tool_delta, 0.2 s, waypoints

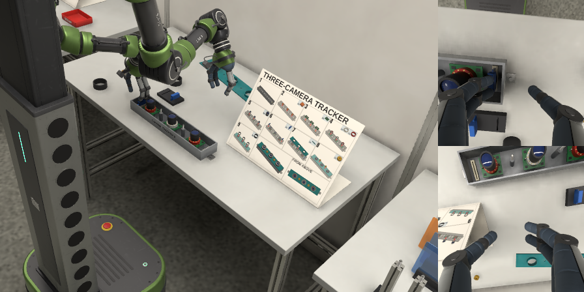R 81 951 1494, 0 100 0, -65 0 76, 46, tips 0 -32 146, 12 31 147, -12 31 147. L -239 1071 1605, 2 100 -1, -70 2 71, 57, tips 0 38 146, 12 -37 146, -12 -37 147. Base. Camera 1123, 5 63 77, 100 -8 0

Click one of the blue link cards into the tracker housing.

R501511501500500494501t500500499i500500499m500500500 L498503486498500500512t500505500i500493501m500491501 B500500500
